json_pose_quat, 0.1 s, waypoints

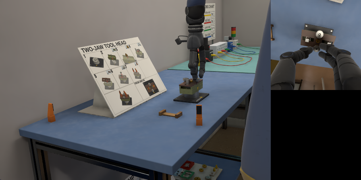R 755 -282 970, 0 0 -100, 53 -85 0, 19, tips 0 -21 176, 15 20 178, -15 20 178. Camera -172 577 1233, 83 -50 -25, -53 -85 -7
{"arm": {"position": [0.755, -0.282, 0.970], "rotation": [0.002, 0.961, 0.277, 0.001], "gripper": 0.019, "thumb": [0.000, -0.021, 0.176], "index": [0.015, 0.020, 0.178], "middle": [-0.015, 0.020, 0.178]}}

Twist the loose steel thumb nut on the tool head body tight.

{"arm": {"position": [0.755, -0.282, 0.966], "rotation": [0.001, 0.917, 0.399, 0.000], "middle": [-0.015, 0.019, 0.178]}}
